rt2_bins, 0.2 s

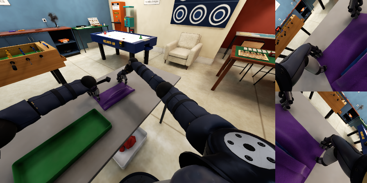R 758 -218 17, 0 0 -100, 82 57 0, 41, tips 15 19 125, 21 75 125, 4 74 125, -13 75 121, -28 77 109. L 677 3 16, 0 0 -100, -100 -8 0, 40, tips 15 -19 124, 21 -74 125, 4 -74 125, -13 -75 121, -27 -77 109. Base. Camera 125 -39 487, 67 -34 -66, -46 -89 0

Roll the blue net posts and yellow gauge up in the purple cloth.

0 128 128 125 128 128 128 147 128 128 128 128 128 128 128 128 128 128 128 128 128 128 128 128 128 125 128 128 128 148 128 128 128 128 128 128 128 128 128 128 128 128 128 128 128 128 128 128
